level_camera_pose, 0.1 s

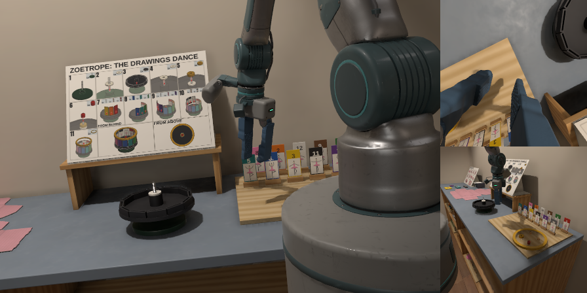R 36 317 1203, -13 99 10, -74 -16 65, 36. Base. Camera 1213, -3 23 97, 99 11 0
R509579551487599510426484565036 B500500500

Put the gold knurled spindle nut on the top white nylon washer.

R527582552488599510426485566036
